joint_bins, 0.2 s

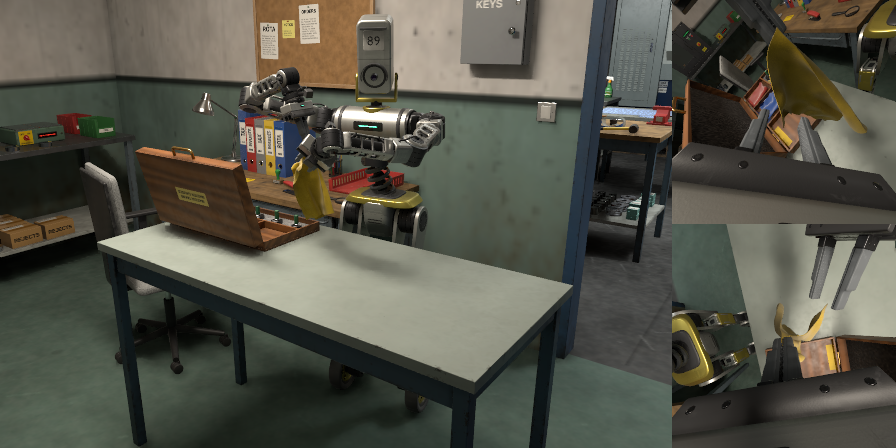R joints 112 40 -82 103 117 -88 -13, 402 -81 359, 5 34 -94, 99 -15 -1, 2. L joints 83 12 -64 50 131 -94 -126, 490 -35 300, -47 -75 -47, -37 65 -67, 40. Torso joints 465. Base. Camera 2037 950 680, -83 -47 -30, -49 87 -1

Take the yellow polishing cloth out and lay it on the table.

128 128 128 128 128 128 128 0 124 127 128 137 125 136 132 92 128 128 128 128
